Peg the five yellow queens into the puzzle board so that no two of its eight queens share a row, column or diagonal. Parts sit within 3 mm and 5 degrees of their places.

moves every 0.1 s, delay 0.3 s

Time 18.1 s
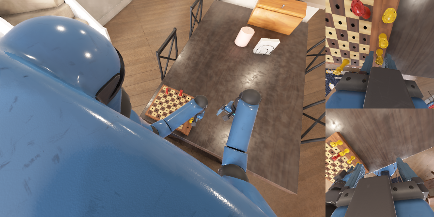C563 R587680325500600500572500431094e561639252 L547714339500600500589500454036e482650293

L499504499
L499505499
L499505499
hold
hold
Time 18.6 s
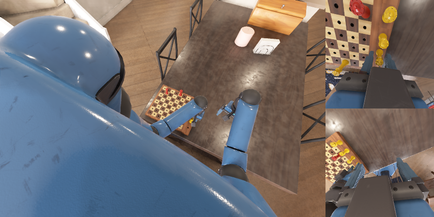C563 R587680325500600500572500431094e561639252 L547716339500600500589500454036e482650293

L500500500
hold
hold
hold
L500499500500500500471
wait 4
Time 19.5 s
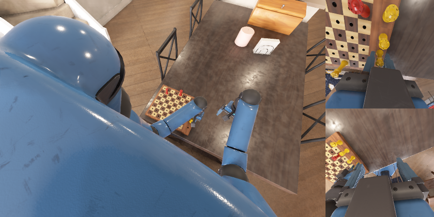C563 R587680325500600500572500431094e561639252 L547717339500600500589500454029e482650293

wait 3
L500498500
L500495500
L499489499
L498485499
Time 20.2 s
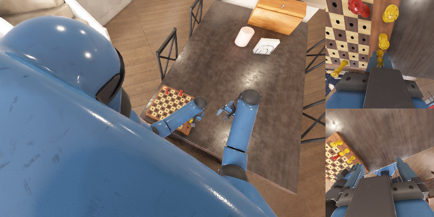C563 R587680325500600500572500431094e561639252 L547717339500600500589500454019e482650293

L494483500
L488484503
L481488506
L475492509
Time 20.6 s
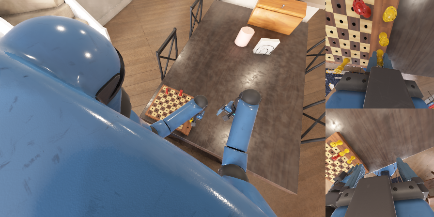C563 R587680325500600500572500431094e561639252 L546712339500600500589500454019e481651292

L470495510
L468498510
L467499510
L466500510
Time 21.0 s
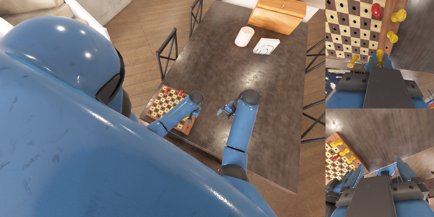C563 R587680325500600500572500431094e561639252 L538707341500600500589500454019e477651290

L466501511
L467501513
L467500513
L468499512
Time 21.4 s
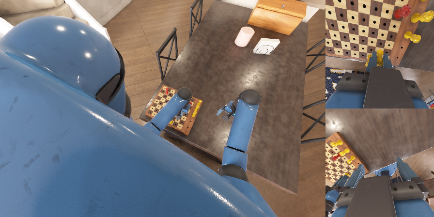C563 R587680325500600500572500431094e561639252 L524706346500600500589499454019e471652286

L469500510
L471502509
L474504508
L477505507
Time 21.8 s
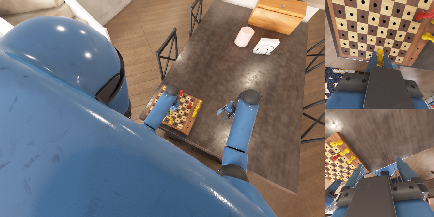C563 R587680325500600500572500431094e561639252 L509706351501600500589499454019e468652283

L482507505
L488509503
L494508502
L498506501
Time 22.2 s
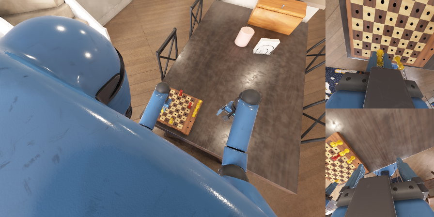C563 R587680325500600500572500431094e561639252 L497708355500600500589500454019e467652281

hold
hold
hold
hold
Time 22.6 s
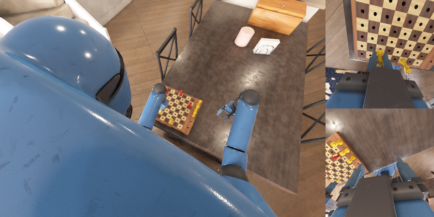C563 R587680325500600500572500431094e561639252 L494711356500600500589500454019e467652281

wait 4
L501501500
L503501500
L503501500
L502501501
hold
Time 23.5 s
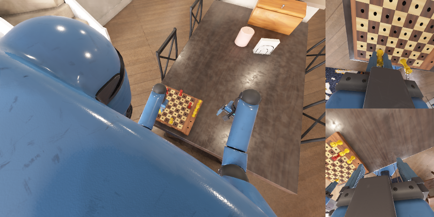C563 R587680325500600500572500431094e561639252 L494712356500600500589500454019e467652281

hold
hold
L500500499
hold
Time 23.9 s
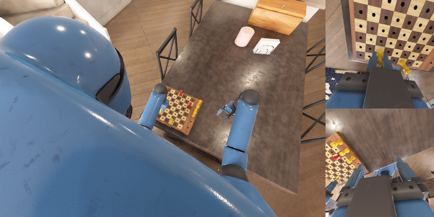C563 R587680325500600500572500431094e561639252 L495712356500600500589500454019e467652281

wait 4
L499501501
hold
L499501500
hold
hold
hold
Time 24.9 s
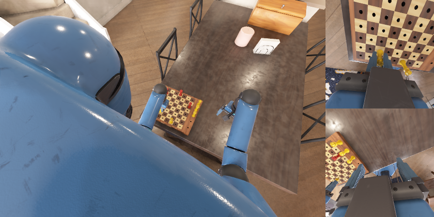C563 R587680325500600500572500431094e561639252 L495713357500600500589500454019e467652281

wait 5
L500500499
L499501499
L499502500
L500502500
L501502500
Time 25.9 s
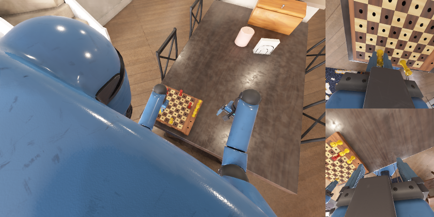C563 R587680325500600500572500431094e561639252 L495713356500600500589500454019e467652281

L501502499
L500503499
L500503500
hold
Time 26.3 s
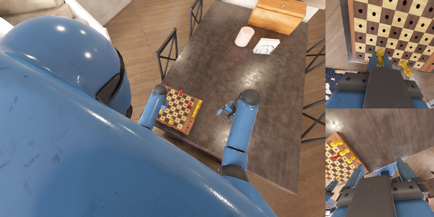C563 R587680325500600500572500431094e561639252 L495714356500600500589500454019e467652281

hold
hold
L500502500
L500504499
L500504499
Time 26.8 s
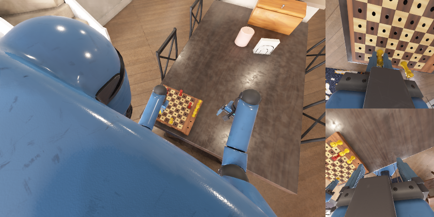C563 R587680325500600500572500431094e561639252 L494715356500600500589500454019e467652281

L500503499
L500503499
L501503499
hold
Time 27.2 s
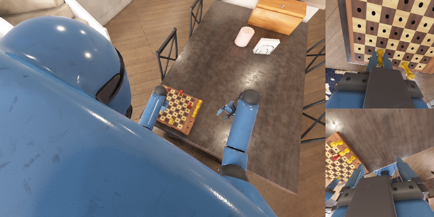C563 R587680325500600500572500431094e561639252 L494717356500600500589500454019e467652281

hold
hold
hold
hold
hold
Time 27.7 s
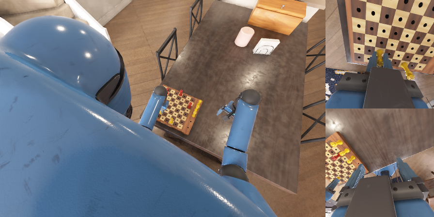C563 R587680325500600500572500431094e561640252 L495717356500600500589500454019e468652281

hold
L500502499500500500517
L500501499
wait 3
L500499500
hold
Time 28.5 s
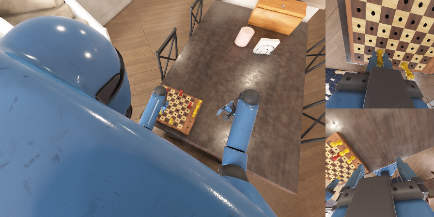C563 R587680325500600500572500431094e561639252 L495717356500600500589500454023e467652281

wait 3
L500497500
L499494500
L499489500
L499485500
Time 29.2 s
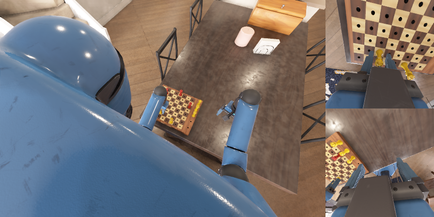C563 R587680325500600500572500431094e561639252 L495717356500600500589500454036e467652281

L500480500
L502476499
L510476499
L519479499
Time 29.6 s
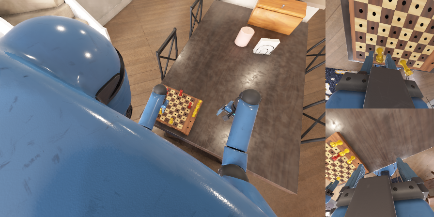C563 R587680325500600500572500431094e561639252 L494712356500600500589500454036e467652281

L529485497
L537492496
L541497495
L542500494
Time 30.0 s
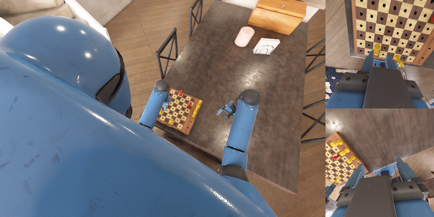C563 R587680325500600500572500431094e561639252 L499702356500600501589500454036e468652282

L542501496
L542501497
L542500497
L541498497
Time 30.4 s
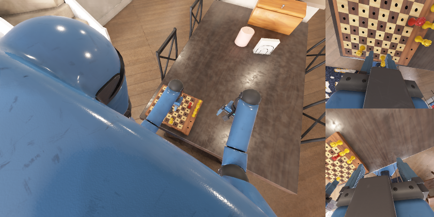C563 R587680325500600500572500431094e561639252 L516700353499600500589501454036e471652288

L540498497
L538500497
L534505498
L528511498
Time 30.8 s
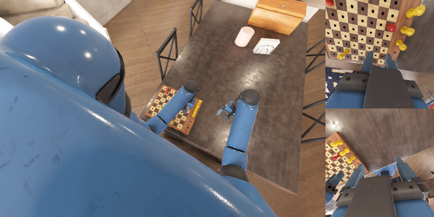C563 R587680325500600500572500431094e561639252 L535700352499600500589501455036e480650295

L518517498
L509521499
L503520500
L500517499
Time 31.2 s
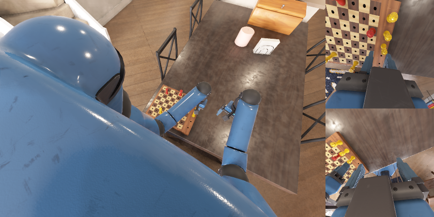C563 R587680325500600500572500431094e561639252 L550703351499600500589501454036e489648300

L499512499
L499507499
L500504499
L500504499
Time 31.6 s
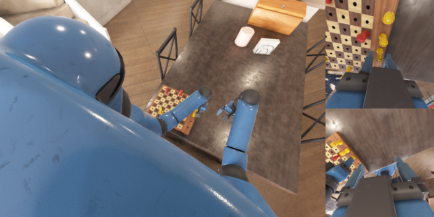C563 R587680325500600500572500431094e561639252 L553711351500600500589501454036e490647301

L500503499
L500502499
hold
hold
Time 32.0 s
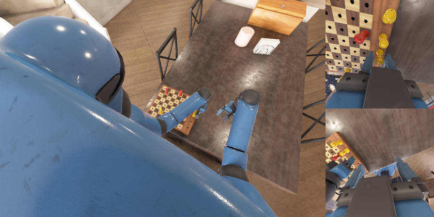C563 R587680325500600500572500431094e561639252 L552714351500600500589500454036e490648301

hold
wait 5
L500501500500500500493
L499503500
L499504499
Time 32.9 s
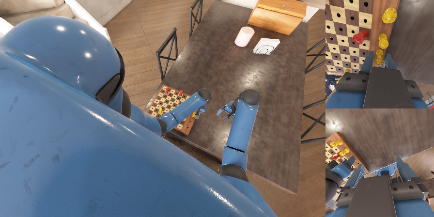C563 R587680325500600500572500431094e561639252 L553715350500600500589500454036e490648301

L500504499
hold
hold
hold
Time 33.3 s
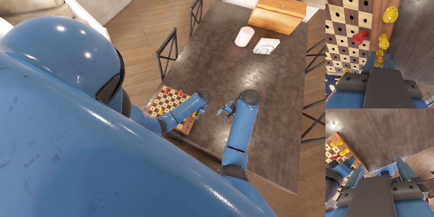C563 R587680325500600500572500431094e561639252 L552716350500600500589500454029e490648301

hold
hold
L500500500500500500471
hold
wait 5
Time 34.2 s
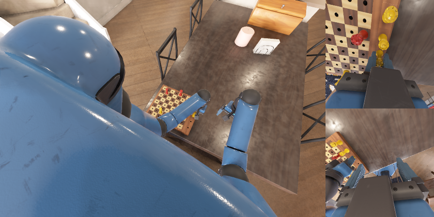C563 R587680325500600500572500431094e561639252 L553717350500600500589500454020e490647301

hold
L500494499
L500489499
L498483500
L493480500
L482483499
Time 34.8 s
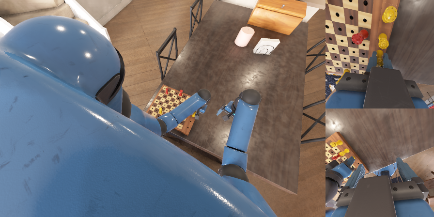C563 R587680325500600500572500431094e561639252 L553715350500600500589500454019e490648301

L471490498
L465497498
L464501499
L467505499
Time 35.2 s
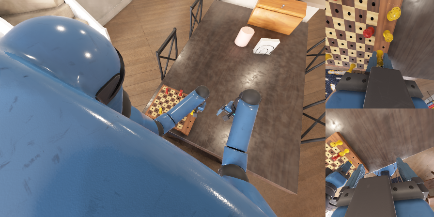C563 R587680325500600500572500431094e561639252 L547708350500600500589500454019e487649299

L473507498
L483508498
L491508499
L496506500
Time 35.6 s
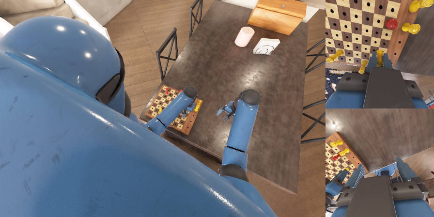C563 R587680325500600500572500431094e561639252 L532709349500600500589500454019e477651292

L498504500
L499503500
L500503500
hold
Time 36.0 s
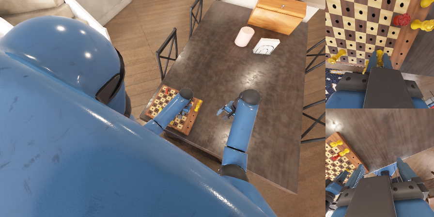C563 R587680325500600500572500431094e561639252 L528712349500600500589500454019e474652290

hold
hold
hold
hold
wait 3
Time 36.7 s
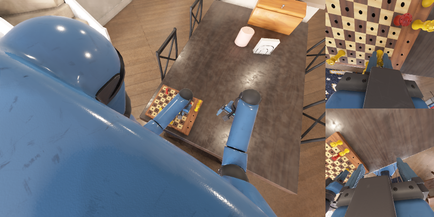C563 R587680325500600500572500431094e561639252 L528713349500600500589500454019e474652290

hold
L499500499
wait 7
L499500500
hold
hold
L500501500
L500502500
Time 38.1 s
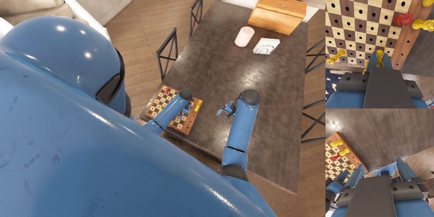C563 R587680325500600500572500431094e561639252 L528713349500600500589500454019e474652290

L500502500
L499502501
L499502501
L499503500
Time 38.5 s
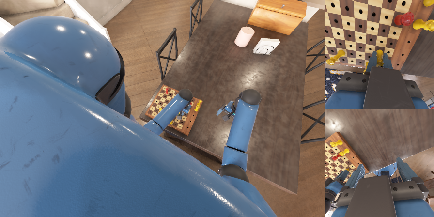C563 R587680325500600500572500431094e561639252 L528713349500600500589500454019e474652290

hold
L500501500
hold
hold
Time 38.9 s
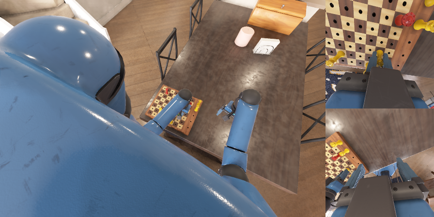C563 R587680325500600500572500431094e561639252 L528714349500600500589500454019e474652290

L499502500
L499504500
L499504500
L499504500
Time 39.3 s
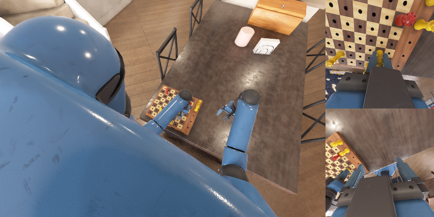C563 R587680325500600500572500431094e561639252 L528715349500600500589500454019e474652290

L499503500
L500502499
L500503499
hold
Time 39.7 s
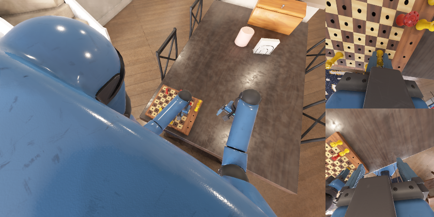C563 R587680325500600500572500431094e561639252 L528717349500600500589500454019e474652290

hold
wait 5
L499502500499500500514
L499501500499500500512
hold
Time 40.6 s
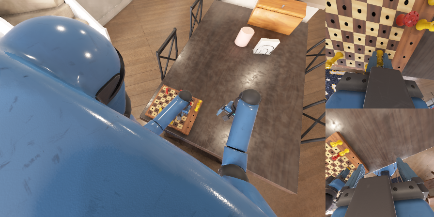C563 R587680325500600500572500431094e561640252 L528717349500600501589500454019e474652290

hold
hold
hold
hold
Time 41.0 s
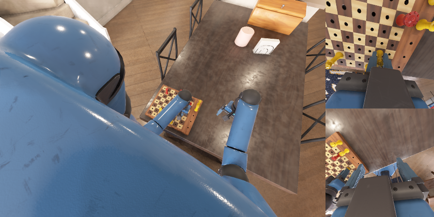C563 R587680325500600500572500431094e561639252 L527717349500600500589500454023e474652290

hold
L501496499
L501492499
L501488500
L501483500
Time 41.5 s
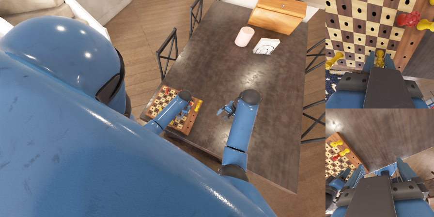C563 R587680325500600500572500431094e561639252 L527717349500600500589500454031e474652290

L501478500
L501476500
L504475502
L510476505
